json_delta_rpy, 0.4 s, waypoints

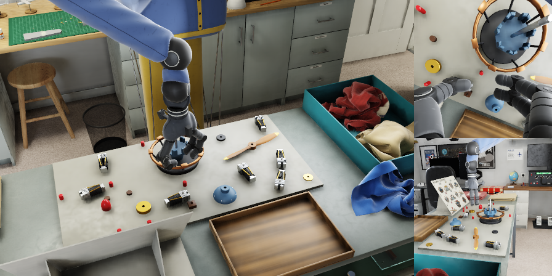R 812 -237 115, -1 2 -100, -41 91 2, 44, tips 0 -34 159, 15 32 159, -15 32 159. Base. Camera 1807 -509 1014, -74 26 -62, 35 94 -1

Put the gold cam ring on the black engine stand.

{"arm": {"position": {"x": 55.5, "y": -146.2, "z": -43.2}, "rotation": {"roll": -0.4, "pitch": -0.4, "yaw": 5.3}, "grip": 0.31, "thumb": {"thumb_x": 0.0, "thumb_y": -1.4, "thumb_z": 0.0}, "index": {"index_x": 0.0, "index_y": 2.2, "index_z": 1.1}, "middle": {"middle_x": 0.0, "middle_y": 2.2, "middle_z": 1.1}}, "base": {"forward": -0.1, "left": 0.2, "turn_left": 0.0}}
